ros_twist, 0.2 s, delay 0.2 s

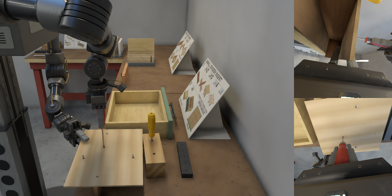R 378 -209 1010, 0 -1 -100, 17 -99 1, 27. L 301 -172 888, 68 -73 0, 0 0 100, 22. Base. Camera 560 -995 1469, -1 91 -42, 100 2 0

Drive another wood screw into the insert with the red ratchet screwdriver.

right_twist: {linear: {x: 0.001, y: -0.003, z: 0.005}, angular: {x: 0.00, y: 0.01, z: 2.24}}
right_gripper: {position: 0.000}
left_twist: {linear: {x: 0.000, y: 0.000, z: 0.000}, angular: {x: 0.00, y: 0.00, z: 0.00}}
left_gripper: {position: 0.022}
cmd_vel: {linear: {x: 0.000, y: 0.000}, angular: {z: 0.00}}
